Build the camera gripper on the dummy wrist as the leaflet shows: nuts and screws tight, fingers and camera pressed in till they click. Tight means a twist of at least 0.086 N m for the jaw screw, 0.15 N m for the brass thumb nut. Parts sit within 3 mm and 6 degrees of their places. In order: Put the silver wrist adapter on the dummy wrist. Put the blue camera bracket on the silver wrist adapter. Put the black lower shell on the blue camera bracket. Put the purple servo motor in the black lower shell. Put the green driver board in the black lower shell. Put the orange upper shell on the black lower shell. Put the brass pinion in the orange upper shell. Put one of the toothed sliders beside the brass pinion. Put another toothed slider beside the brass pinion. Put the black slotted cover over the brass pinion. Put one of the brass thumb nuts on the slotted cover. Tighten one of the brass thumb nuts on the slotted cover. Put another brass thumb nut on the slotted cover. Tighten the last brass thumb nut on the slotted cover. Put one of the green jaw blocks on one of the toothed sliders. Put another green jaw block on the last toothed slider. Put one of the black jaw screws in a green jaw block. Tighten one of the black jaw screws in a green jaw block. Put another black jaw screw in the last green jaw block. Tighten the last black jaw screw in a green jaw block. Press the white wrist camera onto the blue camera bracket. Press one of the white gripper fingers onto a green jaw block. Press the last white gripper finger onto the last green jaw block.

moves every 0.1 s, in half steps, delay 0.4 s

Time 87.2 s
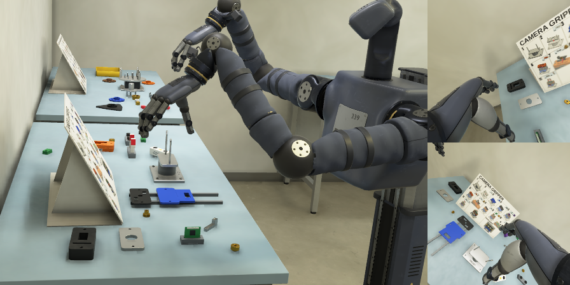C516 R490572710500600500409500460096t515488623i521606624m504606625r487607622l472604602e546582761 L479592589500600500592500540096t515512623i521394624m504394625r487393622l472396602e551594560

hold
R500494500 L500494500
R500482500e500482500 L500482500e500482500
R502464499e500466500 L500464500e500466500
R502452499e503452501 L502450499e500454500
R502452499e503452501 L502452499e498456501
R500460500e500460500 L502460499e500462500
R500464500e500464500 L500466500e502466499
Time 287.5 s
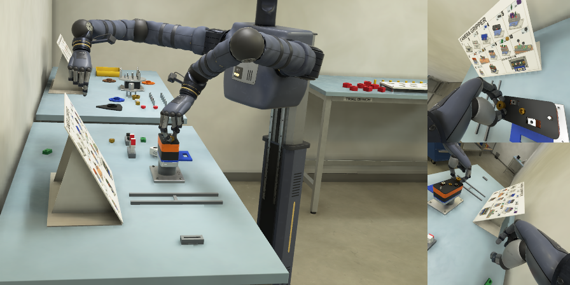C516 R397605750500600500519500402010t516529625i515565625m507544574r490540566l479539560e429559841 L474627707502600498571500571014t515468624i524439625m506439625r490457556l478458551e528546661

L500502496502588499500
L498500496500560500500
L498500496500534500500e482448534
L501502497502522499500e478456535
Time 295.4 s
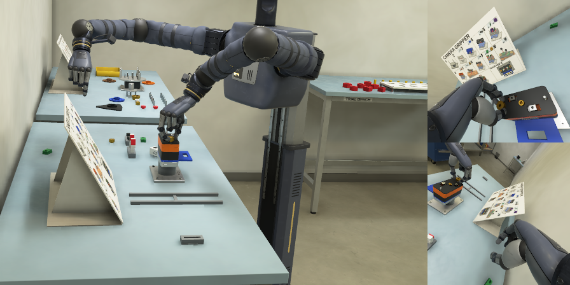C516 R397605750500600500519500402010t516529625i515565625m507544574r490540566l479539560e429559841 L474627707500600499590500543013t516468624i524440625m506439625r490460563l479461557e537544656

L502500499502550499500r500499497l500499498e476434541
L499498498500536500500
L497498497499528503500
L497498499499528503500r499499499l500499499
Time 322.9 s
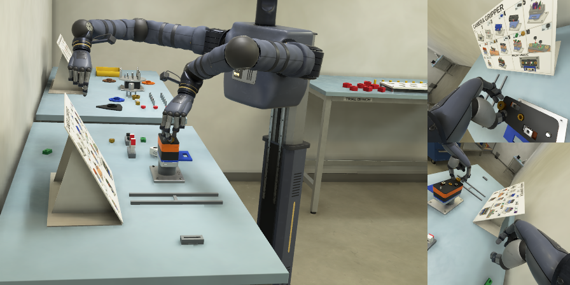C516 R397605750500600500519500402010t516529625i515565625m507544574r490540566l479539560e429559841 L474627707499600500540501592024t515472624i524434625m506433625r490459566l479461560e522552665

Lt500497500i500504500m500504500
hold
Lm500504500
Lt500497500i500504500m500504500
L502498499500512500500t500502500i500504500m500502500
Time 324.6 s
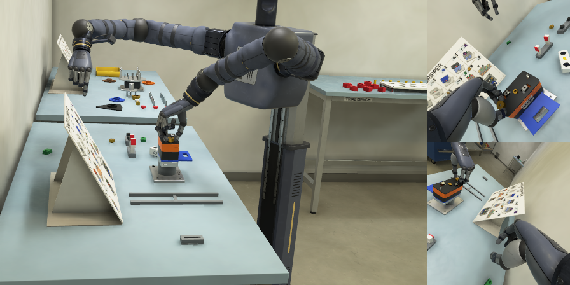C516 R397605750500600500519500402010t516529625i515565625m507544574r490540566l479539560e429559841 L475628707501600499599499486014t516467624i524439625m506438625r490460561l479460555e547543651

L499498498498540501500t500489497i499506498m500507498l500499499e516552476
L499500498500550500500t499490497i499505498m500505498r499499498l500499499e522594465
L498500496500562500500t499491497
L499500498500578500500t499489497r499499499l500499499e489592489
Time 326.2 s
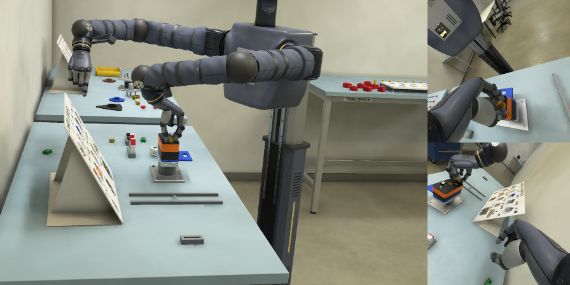C516 R397605750500600500519500402010t516529625i515565625m507544574r490540566l479539560e429559841 L474628707500600501419500442014t516468624i524439625m506439625r490457556l478459551e523562663

hold
hold
hold
Lt499490497i499505499m500505498
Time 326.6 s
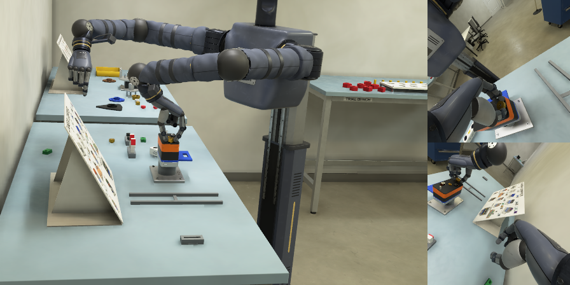C516 R397604750500600500519500402010t516529625i515565625m507544574r490540566l479539560e429559841 L474627707500600501405500469014t516468624i524439625m506439625r490457556l478459551e517562669

Lt500497499i500501499m500502499
Lt500501500i500499500m500499500
L500498500498498501500t500502500i500498500m500498500
L500498500498494501500t499503500i500497500m500497500
L500496500498486501500
L500492500498468501500
L501490497500446500500m500498500r500501501l500501501
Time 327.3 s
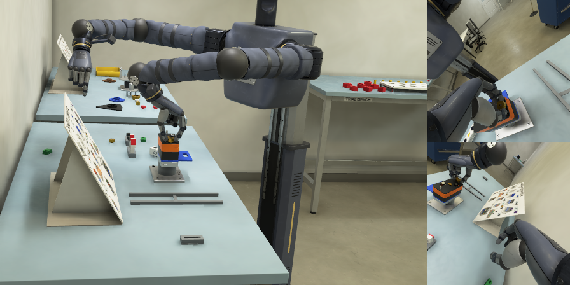C516 R397605750500600500519500402010t516529625i515565625m507544574r490540566l479539560e429559841 L474627707500600501404500471017t516469624i524438625m506438625r490457556l478459551e516561669

Re501500502 L501492497500418500500t500501500i500499500r500501502l501503503e545498459
L501494497500398500500r500502506l500502505e564492446
L503494497500388500500r500501504
L504496498501386502500i500499501m501499500r500502506l500500503e590494440
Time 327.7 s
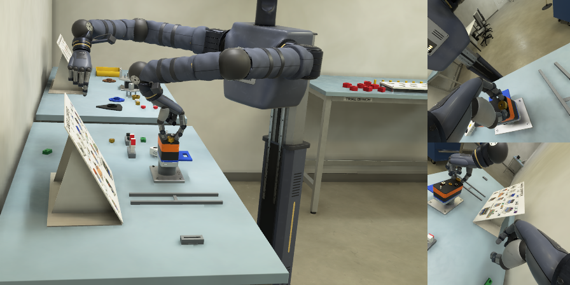C516 R397605750500600500518500402010t516529625i515565625m507544574r490540566l479539560e429559841 L474626707500600499411499454022t516472624i524435625m506435625r490457556l478459551e518561668

Re500500500 L502500499501386502500r500501505e593484447
L503500501501388502500l501500502e585470459
L503500501501394502500
L500496500502402504500r500500501l500500502e554436488
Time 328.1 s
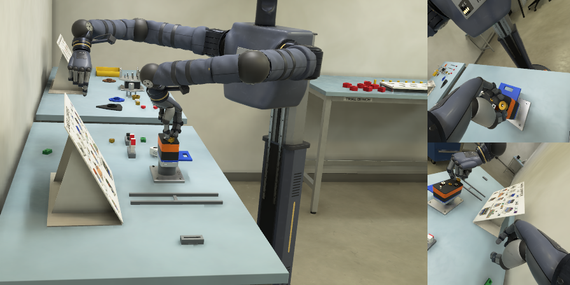C516 R397605750500600500519500402010t516529625i515565625m507544574r490540566l479539560e429558841 L474625706500600499466499406023t515472624i524434625m506434625r490459561l478461556e530560658

L501500502502416504500l500500502
L501498502501430502500
L501498502500444500500
L501500502500454500500e487436525
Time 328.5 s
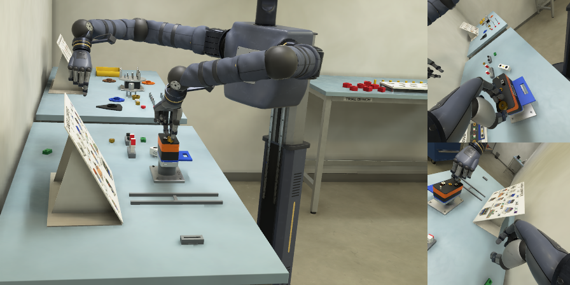C516 R397605750500600500519500402010t516529625i515565625m507544574r490540566l479539560e429558841 L475625706501600499544499410024t515472624i524433626m507433625r490460565l479461558e548555649

L503500503500456500500e497482508
L503500501502450499500e513534484
L499500498500444500500
L498500496500430500500
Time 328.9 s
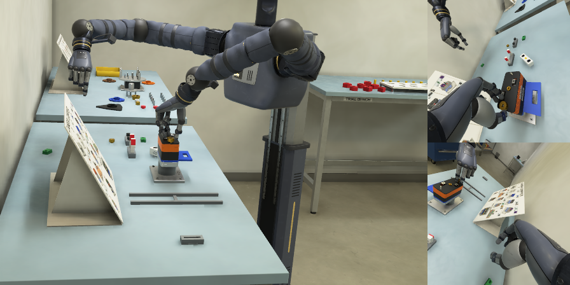C516 R397604750500600500519500402010t516529625i515565625m507544574r490540566l479539560e429559841 L475625706500600499581500441024t515472624i524433626m507433625r490460566l479461559e550538652

L498500501501414502500
L497500503499402503500e445536513
L497498503498392501500
L499500503500392500500e405516547
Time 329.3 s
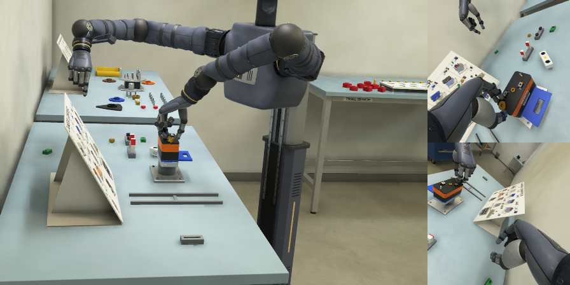C516 R397605750500600500519500402010t516529625i515565625m507544574r490540566l479539560e429559841 L475625707501600500595499469024t515472624i524433626m507433625r490460566l479461559e551541651

L498504501500398500500
L500506500497412499500e422504551
L503510501499432498500
L501510502499450498500
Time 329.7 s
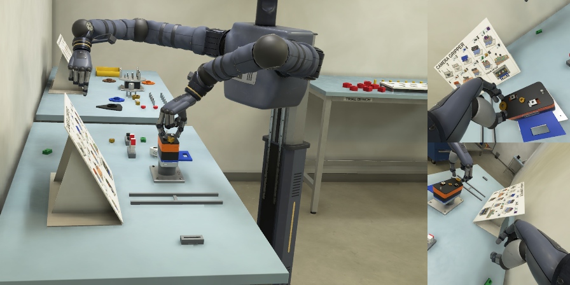C516 R397604750500600500519500402010t516529625i515565625m507544574r490540566l479539560e429559841 L475625707500600500588500547024t515472624i524433626m507433625r490460566l479461559e541549653

L501510502499468498500
L502506499499482498500e483502516
L502504499
hold
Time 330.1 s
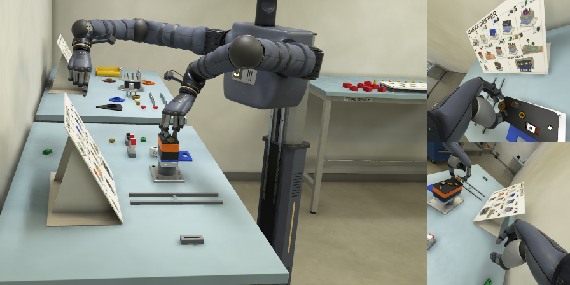C516 R397605750500600500519500402010t516529625i515565625m507544574r490540566l479539560e429559841 L474626707499600500548500588024t515472624i524433626m507433625r490460566l479461559e525551662

hold
hold
Lt500497501i500506500m500505500
hold
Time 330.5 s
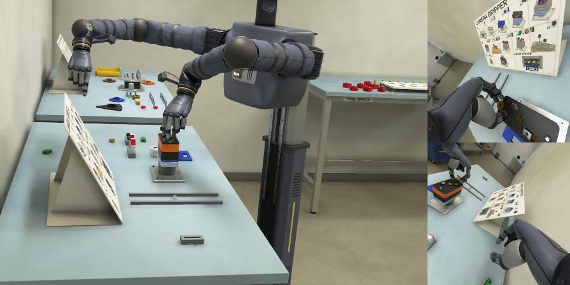C516 R397605750500600500519500402010t516529625i515565625m507544574r490540566l479539560e429558841 L475627707500600500537500593024t515472624i524433626m507433625r490460566l479461559e522553665

L500498500t500496500i500507499m500505500
L500498500500504500500t499494500i500502500m500505500
L500500500500524500500m500501500
L500500500500550500500t500494498i499505498m499503498
L502500499500578500500t501489496i498508497m499505497r500500497l500500498e556478459
L502500499500602500500t501488496m500507497l501500497
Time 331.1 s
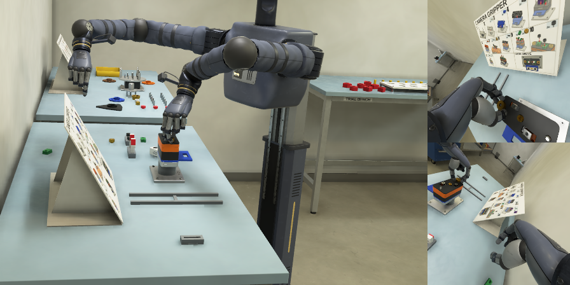C516 R397605750500600500519500402010t516529625i515565625m507544574r490540566l479539560e429559841 L474627707500600500537500593018t516470625i524438626m507437626r490460566l479461559e521553665

L502498499500612500500t501487496r500500497e593476447
L503498497500614500500t501486496i499508498r500500497l501499497
L504498498500610500500t501484494m500507497r500500497e579470471
L502500499502602499500t500484494i498509497m499508497r500500497l500500498
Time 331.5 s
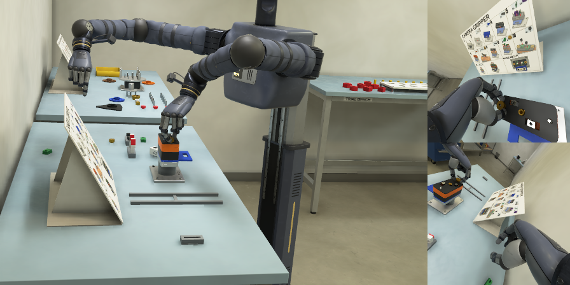C516 R397605750500600500519500402010t516529625i515565625m507544574r490540566l479539560e429559841 L474628707500600500566500575015t515469625i524440625m506438625r490460565l479461559e528550660

L501500497503584501500i498510497r500500497l500500498e527460502
L502498499503566501500t500485495l500500498e508460509
L501498497502554499500e494460516
L498498496500546500500r500499498l500499498e491484510
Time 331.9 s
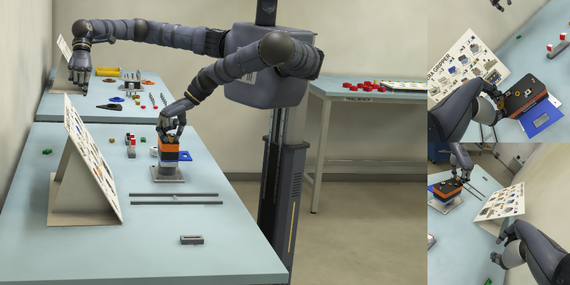C516 R397604750500600500519500402010t516529625i515565625m507544574r490540566l479539560e429559841 L475628707501600499600499502014t516467624i524439626m507438625r490460561l479460555e546545651

L497498499500540500500e504526489
L497498499500546500500e516576471
L498500496502556499500r499499499l500499499
L498498496502570499500e499596483
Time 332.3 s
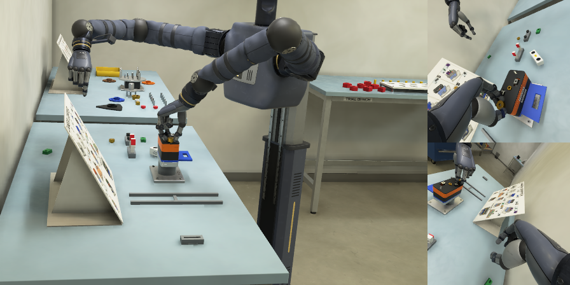C516 R397605750500600500519500402010t516529625i515565625m507544574r490540566l479539560e429559841 L475628707500600499587499451013t516467624i524439626m506438625r491460558l479460553e549536653

L499498498499588498500
L499500498499604498500t499484495r500498499
L497500499501612497500e423542533
L497498499501614497500
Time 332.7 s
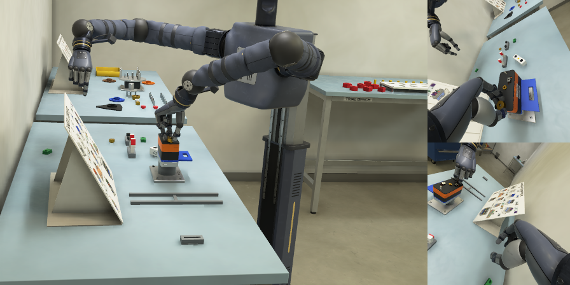C516 R397604750500600500519500402010t516529625i515565625m507544574r490540566l479539560e429559841 L475628707500600499565499424014t516468624i524440626m506439625r490459557l478459551e551548649

L498498501499616498500e408510555
L498498501499612498500
L498498501499604498500e422490557
L498498501499590498500e440484552
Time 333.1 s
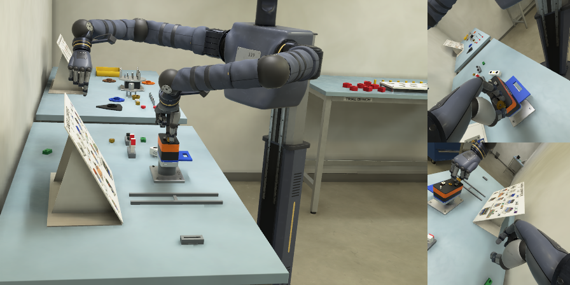C516 R397605750500600500519500402010t516529625i515565625m507544574r490540566l479539560e429559841 L475628707499600499499499400013t516467624i524439626m506439625r490457556l478458551e541562652

L498498501497572499500t497485495
L500498500497554499500
L500498500497536499500t495485495i498511496m501506497e479490522
L500498500499520498500
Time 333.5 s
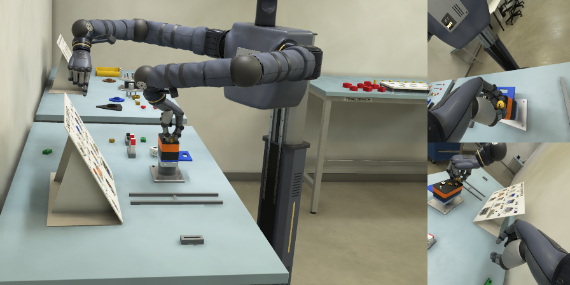C516 R397605750500600500519500402010t516529625i515565625m507544574r490540566l479539560e429559841 L474628707499600500427500432013t517468624i524439626m505439625r490457556l478458551e524563662

L500498500500508500500
hold
Lt494485495
hold
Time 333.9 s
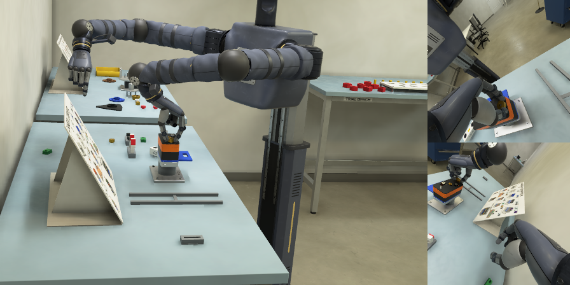C516 R397605750500600500519500402010t516529625i515565625m507544574r490540566l479539560e429559841 L474628707500600500406500467013t518467624i524439626m505439625r490457556l478458551e517562669

Lt496491497i499506498m500504498
Lt500498500i500501500m500501500
Lt501501500i500499500m500499500
Lt500503500i500498500m500498500
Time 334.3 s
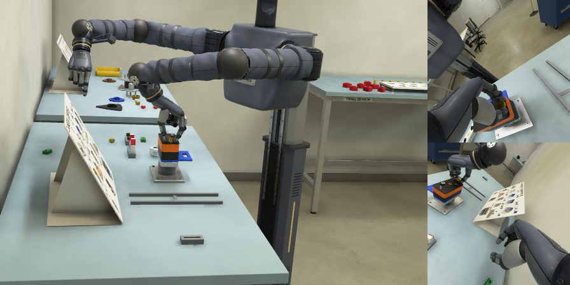C516 R397604750500600500519500402010t516529625i515565625m507544574r490540566l479539560e429559841 L474628707500600500405500470013t518467624i524439626m506439625r490457556l478458551e516561669

L500498500500498500500t500503500i500497500m500496500
L500498500500494500500t500504500i500496500m500496500
L502496499500484500500t500502500
L502492499500466500500t499502500i499497500m500499500r500501502l500501501
L502490499500444500500t498501500r500502506l500502505e526496474
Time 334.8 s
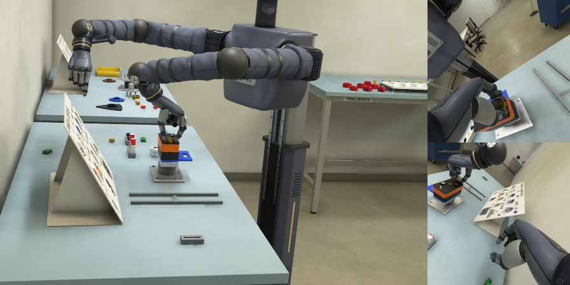C516 R397605750500600500519500402010t516529625i515565625m507544574r490540566l479539560e429559841 L474627707500600500405500470017t518469625i525437626m506437625r490457556l478458551e516561669

L502490499500422500500i499500499r500501504l500501504e545498459
L501492497500406500500t498500500r500503504l501502504e562500447
Re501500502 L501496497501400502500r500502504l501501504e572498445
L502500499501402502500t499500500l501501504
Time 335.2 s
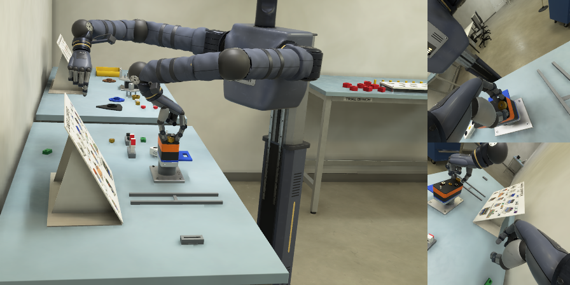C516 R397605750500600500519500402010t516529625i515565625m507544574r490540566l479539560e429559841 L474626707500600499409499458024t518472624i525433626m506433625r490457556l478459551e518561667

L503504501503410501500e574494455
L500502500503420501500r500500502
L502508499501436502500l500500501
L503510501501454502500r500499501e535490485
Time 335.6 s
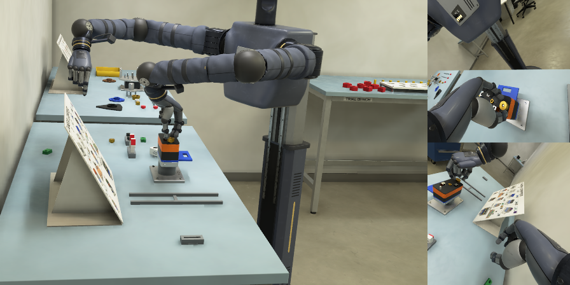C516 R397604750500600500519500402010t516529625i515565625m507544574r490540566l479539560e429559841 L474625706500600499453499412025t516473625i524433625m506433625r490460562l479461556e530560658

L500508500501472502500r500499501e520492491
L500506500500484500500e511498495
hold
hold
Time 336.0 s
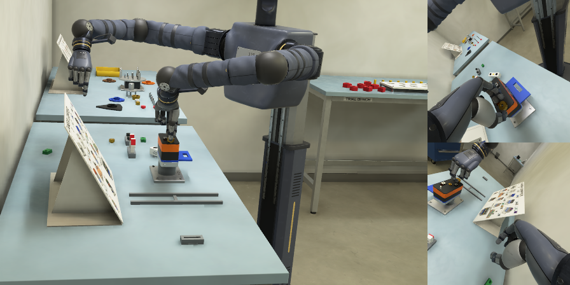C516 R397605750500600500519500402010t516529625i515565625m507544574r490540566l479539560e429559841 L474626706500600499510499400025t515473624i524433625m506433625r490461565l479461559e543559651

Lm500499500
hold
Lt500495500i500504500m500505500
L500502500m500504500
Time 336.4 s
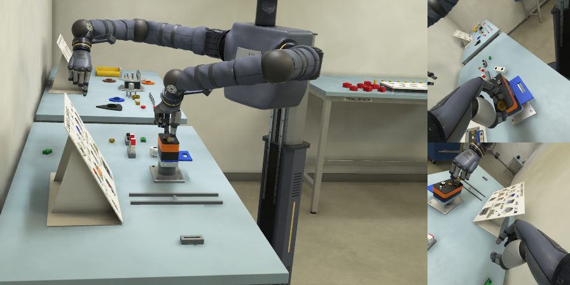C516 R397605750500600500519500402010t516529625i515565625m507544574r490540566l479539560e429559841 L474627707500600499525499403024t515473624i524433625m506434625r490460566l479461560e546558650

Lt500495500i500504500m500504500
Lt499500500i500504500m500502500
L500500500500508500500i500502500m501500500
L500500500500528500500t500492498i499502499m500503499r500500499
L499500498500554500500t502483495i499505498m500506497r500500497l501500498e462512518
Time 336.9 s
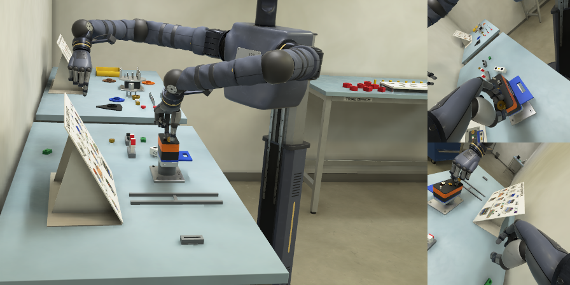C516 R397605750500600500519500402010t516529625i515565625m507544574r490540566l479539560e429559841 L474627707500600499524499403018t515470625i524436625m506437625r490460566l479461560e546558650

Re500504500 L500500500500580500500t502478492i498510496m499510495
L498500501499598498500r500500497l501500497
L499500503499604498500t499481493i498511496m500510496r500500497l501500497
L502498504500602500500t496482494i498512496e427506553
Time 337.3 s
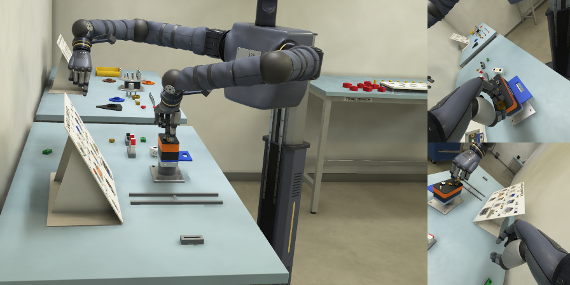C516 R397604750500600500519500402010t516529625i515565625m507544574r490540566l479539560e429559841 L474627707500600499515499401017t515469625i524437625m507437625r490460566l479461560e544559650

L504498500500594500500t495482493i499513496m500507497r500500497l500500498
L504498498497582499500t494481493r500500497l500500498
L504498498497566499500e463494535
L504498498499548498500t493482493m501505498r500499497l500499498
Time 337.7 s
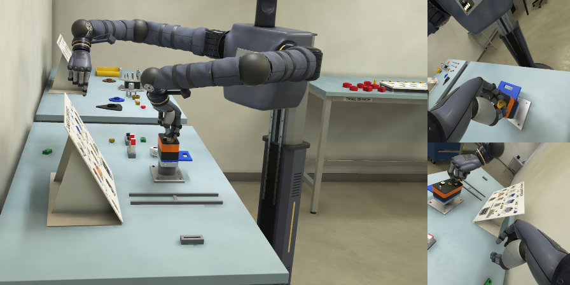C516 R396605750500600500519500402010t516529625i515565625m507544574r490540566l479539560e429559841 L474628707500600500451500413013t520466624i523436625m505440624r490460562l479461556e529562658

L505498496500532500500
L505498496498518501500
L506498493498508501500m501503498r499499499l500499499
hold
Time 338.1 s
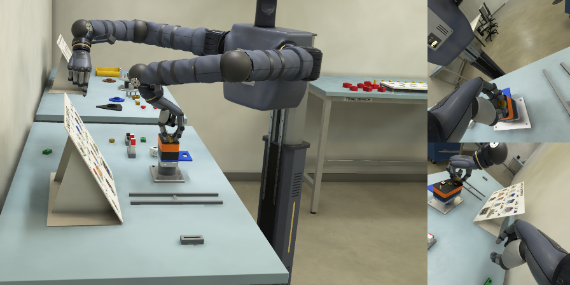C516 R396605750500600500518500402010t516529625i515565625m507544574r490540566l479539560e429559841 L474628707500600500410500456012t518466624i524436625m505442624r491460559l479461554e518562667

Lt505485495i497514495r499499499l500499499
hold
Lt504491497i498508497m500501499
Lt500498500i500501500m500501500
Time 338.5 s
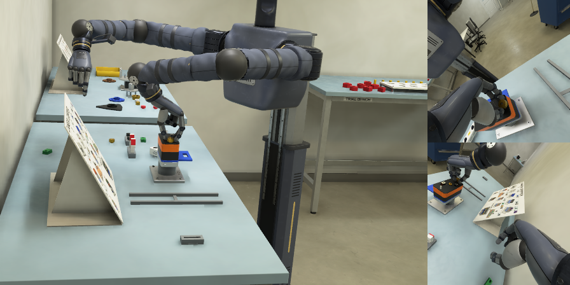C516 R396605750500600500519500402010t516529625i515565625m507544574r490540566l479539560e429559841 L474628708500600500404500471009t510464623i524437625m506443624r490459557l479460552e516562670

Lt500501500i501499500m500499500
L503498492t500502500i501497500m500497500
Lt500503500i501496500m500496500
Lt501503500i500496500m500496500
Li500499500
Lt501502499m500498499
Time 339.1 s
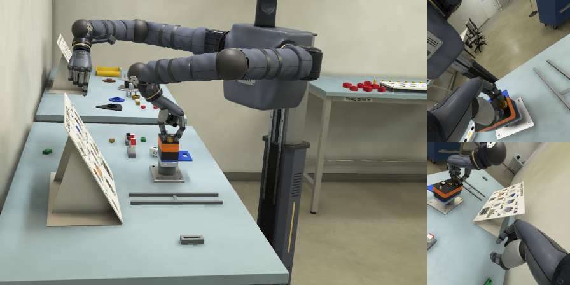C516 R397605750500600500519500402010t516529625i515565625m507544574r490540566l479539560e429559841 L474628708500600500404500471012t508466623i524436625m506442624r490458556l478459551e516562669

Lt501501499
Lt500500499
Lm500501500
Lt502501501m500498501r500500503l500501502
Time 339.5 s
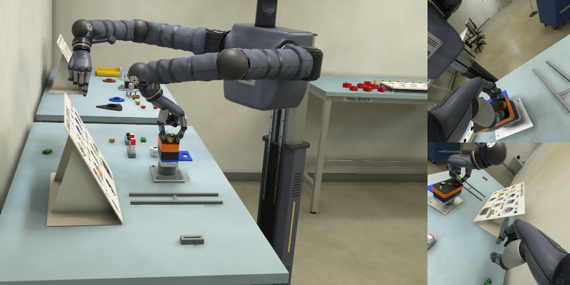C516 R397605750500600500519500402010t516529625i515565625m507544574r490540566l479539560e429559841 L474628707500600500404500471020t509469623i525432625m506437624r490458556l478459551e516562669

Lt503502502i499500500r500501504
hold
Lt503502501m500498501r500500504l500500502
Rt499499500i500501500m499500501 Lr500500504l501502503
Rt499493501i500509502m499501506 Lt502502500l501501505
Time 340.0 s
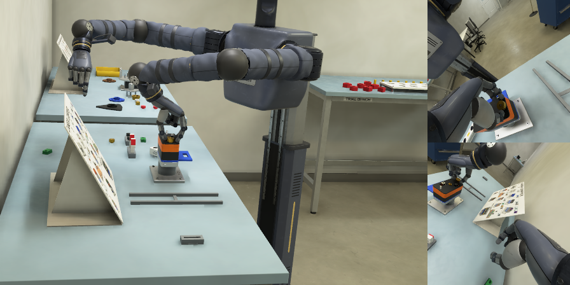C516 R397605750500600500519500402010t516529625i515565625m507544574r490540566l479539560e429559841 L474628707500600500404500471021t510470623i525433625m506436624r490458558l478460552e516562669

Rt499479502i502522502m498507528 Lm500499500r500500502
Rt500469500i505532500m499534546 Lt501501500r500500502l500499503
Rt501467498i505528498m498555543 Ll500500502
Rt501477496i506518497m500549524
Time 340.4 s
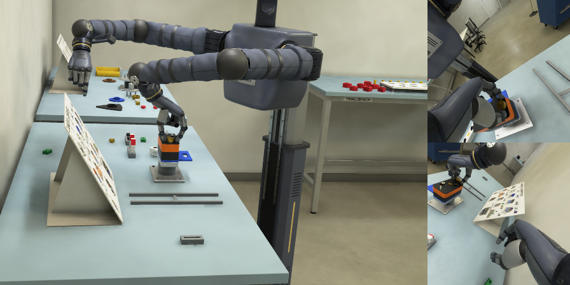C516 R397605750500600500519500402011t515529625i515565625m506544574r490540566l479539560e429559841 L474628707500600500404500471025t513473624i524433625m506433625r490459563l478461556e516562669

Ri504510498m502532505 Lr500501501
Rm502514500
Rt500498500m502507499
hold
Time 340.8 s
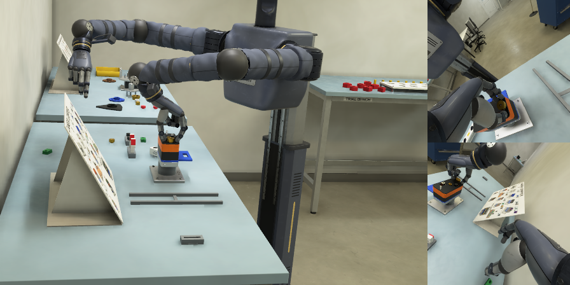C516 R397605750500600500519500402081t515495625i520600626m504584624r490540566l479539560e429559841 L474628707500600500404500471026t514474624i524433625m506433625r490459565l478461559e516562669

R504506509500492500500t499512501i500490501m500493499 L500494500
R510524533500474500500t499517502i500484502m500488500 L500482500
R515542556500458500500t500516501i500486501m500488500 L501468493500496500500
R521554574500446500500t500512500i501489500m500487500 L503458477500484500500e517472484
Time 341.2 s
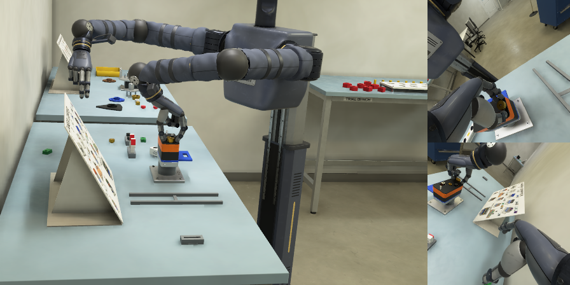C516 R397605750500600500519500402096t516488623i523605624m506605626r490540566l479539560e429559841 L474628707500600500404500471026t514474624i524433625m506433625r490460566l478461560e516562669

R523560579500440500500t500511500i500490500m500488500 L507458451500468500500
R524562581500438500500t500512500i500490500m500488500 L513466418500450500500
R525562579500436500500t500511500i500489500m500488500e506516513 L514474396500436500500
R525562579502436499500t500510500i500489500m500488500e504508509 L515478387500430500500
